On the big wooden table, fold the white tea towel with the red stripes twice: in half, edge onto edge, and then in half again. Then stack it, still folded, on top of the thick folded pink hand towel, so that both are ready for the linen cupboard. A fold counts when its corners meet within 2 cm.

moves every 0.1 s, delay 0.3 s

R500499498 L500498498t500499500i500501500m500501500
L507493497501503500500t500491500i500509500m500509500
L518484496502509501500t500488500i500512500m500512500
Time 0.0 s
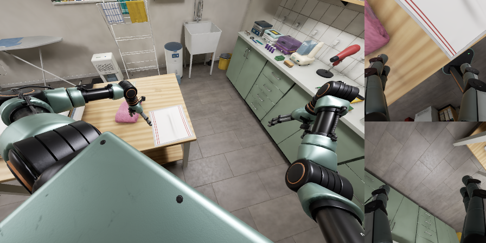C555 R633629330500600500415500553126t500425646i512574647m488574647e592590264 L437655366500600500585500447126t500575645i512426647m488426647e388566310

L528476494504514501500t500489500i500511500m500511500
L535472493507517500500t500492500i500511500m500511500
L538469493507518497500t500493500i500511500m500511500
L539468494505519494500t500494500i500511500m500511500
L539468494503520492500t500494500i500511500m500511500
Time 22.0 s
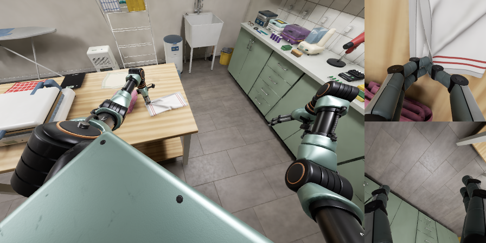C555 R633629330500600500415500553126t500425646i512574647m488574647e592590264 L440662410505600503546500411000t500508645i512499645m488496647e431596329

Lt500506500i500492500
Lt500502500
hold
hold
hold
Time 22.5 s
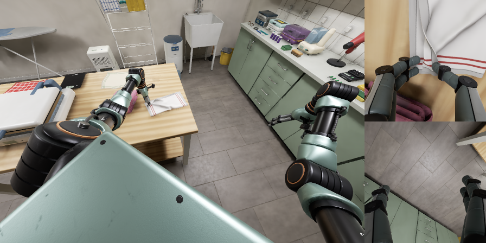C555 R633629330500600500415500553126t500425646i512574647m488574647e592590264 L440662410505600502546500411024t500521646i512481646m488480647e431596329

L499499500
L498499502502500499500
L497498506503500499500
L494498509504500499500
L493498512505500498500
L491498515506499498500
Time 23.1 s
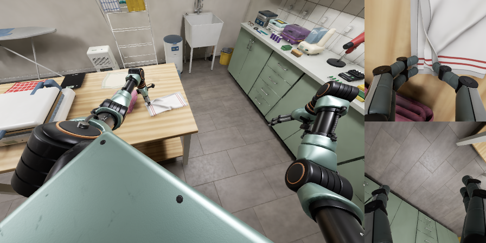C555 R633629330500600500415500553126t500425646i512574647m488574647e592590264 L439662411505600504546501411025t500522646i512480646m488480647e431596329

L491498515506499498500
L492498515506500498500
L494489510506500498500
L498476502504500497500
L501472494502505497500
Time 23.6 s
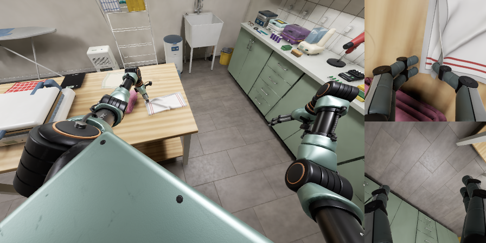C555 R633629330500600500415500553126t500425646i512574647m488574647e592590264 L435662419508599512546507412025t500522646i512480646m488480647e432592332

L503474489500511498500
L504481488499517500500
L505488490498521502500
L505491490498523503500
L506493490498524503500
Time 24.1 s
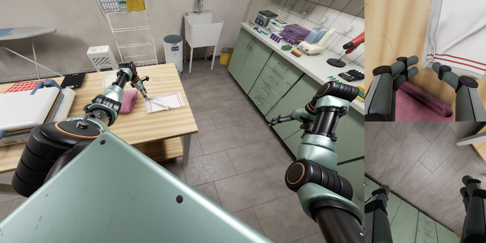C555 R633628330500600500415500553126t500425646i512574647m488574647e592590264 L435651419515598516536510407025t500522646i512480646m488480647e425591330

L505494489498523503500
L505494488498523503500
L505495487499524503500
L505495487499524503500
L505495488499523504500
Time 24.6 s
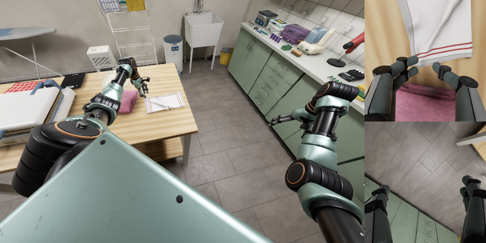C555 R633629330500600500415500553126t500425646i512574647m488574647e592590264 L437648414514599506493507401025t500522646i512480646m488480647e426591331

L506495488500524504500
L506496488500524503500
L506496487500524503500
L506495487501523504500
L505495488501523504500
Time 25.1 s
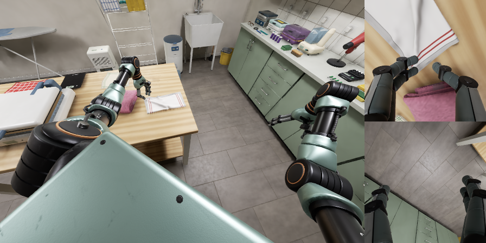C555 R633629330500600500415500553126t500425646i512574647m488574647e592590264 L440646408508600500449504414025t500522646i512480646m488480647e426593329

L505495488501524503500
L506496488502523502500
L504497491501516502500
L501498495500506501500
hold
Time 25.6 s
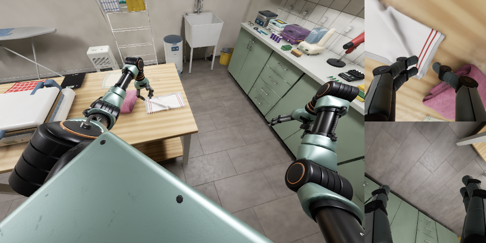C555 R633629330500600500415500553126t500425646i512574647m488574647e592590264 L443644402502600499416501446025t500522646i512480646m488480647e423596325

hold
L498511503500504500500
L496523507500508500500
L496529508500509500500
L496530507501509500500
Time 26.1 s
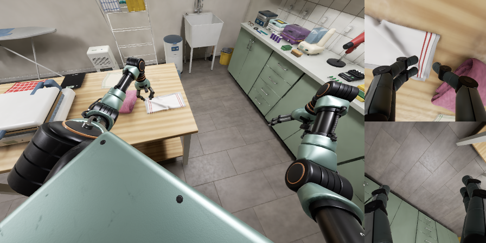C555 R633629330500600500415500553126t500425646i512574647m488574647e592590264 L443644401500600500411500455025t500522646i512480646m488480647e424597325

L497528504
L498523501
L499517499
L500512499
L501506499
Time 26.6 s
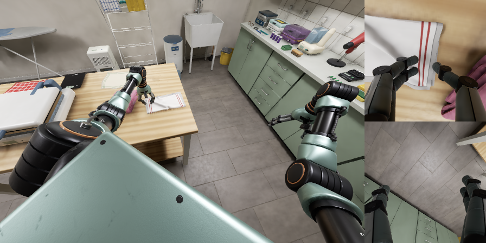C555 R633629330500600500415500553126t500425646i512574647m488574647e592590264 L441661405501600499405500467025t500522646i512480646m488480647e430599326

hold
hold
hold
L502502499t500495500i500504500m500504500
L503502499
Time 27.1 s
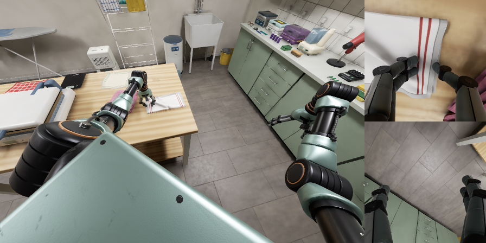C555 R633629330500600500415500553126t500425646i512574647m488574647e592590265 L441665406500600500405500467024t500522646i512480646m488480646e432599327

L504502499t500495500i500504500m500504500
L503502499t500495500i500504500m500504500
L503502499t500495500i500504500m500504500
L504502499t500495500i500504500m500504500
L504502499t500500499i500504500m500504500
L504502499i500504500m500504500
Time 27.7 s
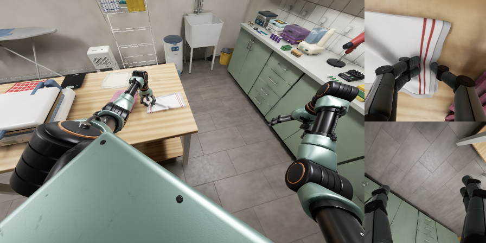C555 R633629330500600500415500553126t500425646i512574647m488574647e592590265 L442665407500600500405500467014t500516646i512485646m488485646e433599328

L504502499t500501500i500505500m500504500
L504501499i500504500m500504500
Lt500501500i500504500m500504500
Li500505500m500504500
Lm500504500
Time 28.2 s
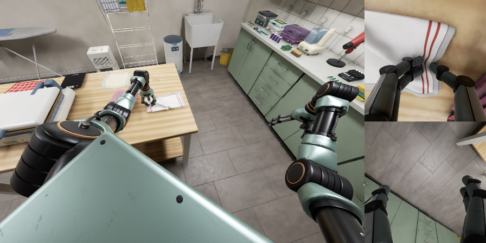C555 R633629330500600500415500553126t500425646i512574647m488574647e592590265 L444665407500600500405500467010t500517645i512490646m488491646e434599328

L501500498i500505500m500504500
L505492499501500500500i500505500m500504500
L510482501502501500500i500505500m500505500
L516471504504501499500t500498499i500501499m500501499
L522465505505501499500t500493498i500504498m500503498
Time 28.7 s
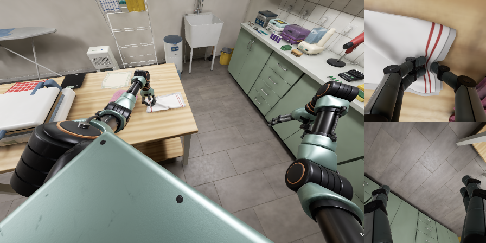C555 R633629330500600500415500553126t500425646i512574647m488574647e592590265 L445664407500600500405500467006t500519645i512495647m488496646e434599328

L528462506506501499500t500497500i500502500m500501500
L533461508506501499500t500497501
L537467511506501499500t500498501i500497501m500496501
L541476512506501499500t500496501
L543490512506501499500t500495500i500497500
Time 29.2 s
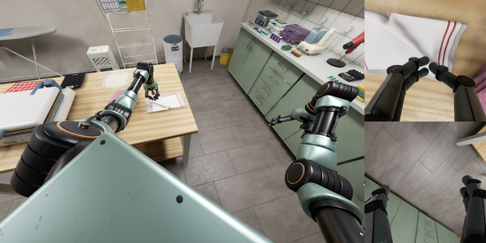C555 R633628330500600500415500553126t500425646i512574647m488574647e592590264 L455650410502600508405504469000t500514644i512499646m488500645e436599328

L541504511506502499500t500495500
L534512509505501499500t500495500
L526513506504501499500t500498500i500501500m500501500
L514508503t500495497i500504498m500505498
L504502500502500500500t500491496i500507497m500508497
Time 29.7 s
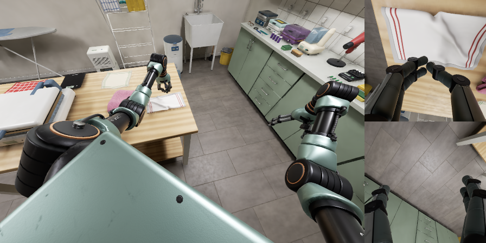C555 R633629330500600500415500553126t500425646i512574647m488574647e592590264 L478642418504598519404509473000t500509645i512496647m488496646e453598331

Lt500491495i500508496
Lt500497499i500502499m500502499
Lt500500499i500501500m500501500
Lt500499500
L493500496499500500500t500501500i500499500m500499500
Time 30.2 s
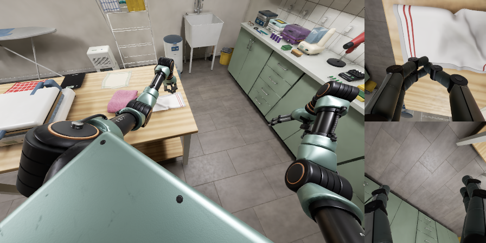C555 R633629330500600500415500553126t500425646i512574647m488574647e592590264 L484645420504597523404510473000t500506644i512498646m488498646e456599331

L480500492497499500500t500506500i500492500m500492500
L467501488495499501500t500512500i500487500m500487500
L459501486493499501500t500513501i500484501m500484501
L454502485492498501500
L453502484492498501500i500493500
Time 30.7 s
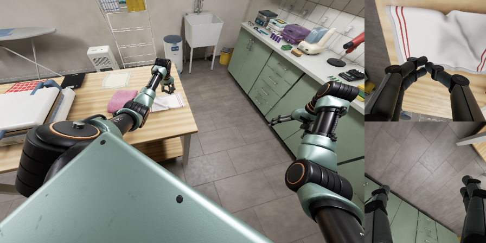C555 R633629330500600500415500553126t500425646i512574647m488574647e592590264 L476646417503598519404509472003t500512645i512492646m488492646e450600330

L457502484493499501500
L460502486493499501500
L465501488494499501500
L470500489495499501500
L480500491497499501500
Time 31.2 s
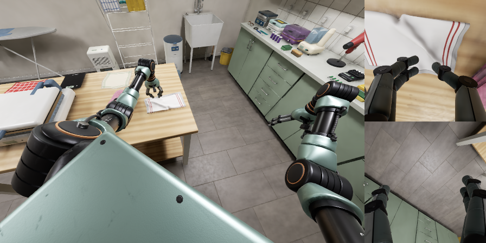C555 R633629330500600500415500553126t500425646i512574647m488574647e592590264 L452648409501600505405503469023t500521646i512480646m488480647e434598329

L491499495
hold
hold
L501513496t500503500i500497500m500497500
L501528493500501500500
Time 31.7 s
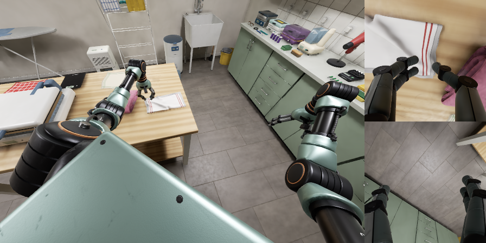C555 R633629330500600500415500553126t500425646i512574647m488574647e592590264 L443649406500600500405500468024t500521646i512480646m488480647e428596328

L501531493
L501526496
L501520497
L501514498
L500507498
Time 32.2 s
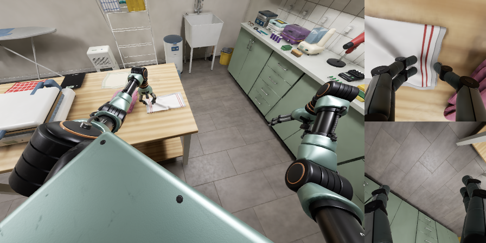C555 R633628330500600500415500553126t500425646i512574647m488574647e592590264 L443661405500600500405500468029t500524646i512477646m488478647e430600326

Lm500499500
Lt500501500
hold
Lt500496500i500503500m500504500
L501502499i500504500
L502502499t500495500m500504500
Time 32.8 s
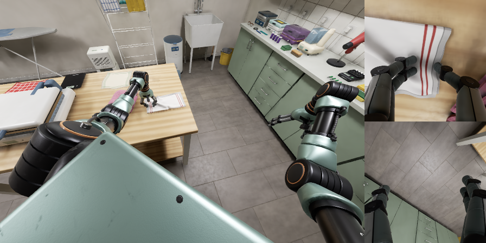C555 R633629330500600500415500553126t500425646i512574647m488574647e592590265 L443665405500600500405500468029t500524645i512477646m488478646e431600326

L503502499t500495500i500504500m500504500
L503502499t500495500i500504500m500504500
L503502499t500495500m500504500
L503502499t500496500i500504500m500504500
L503502499t500496500m500504500
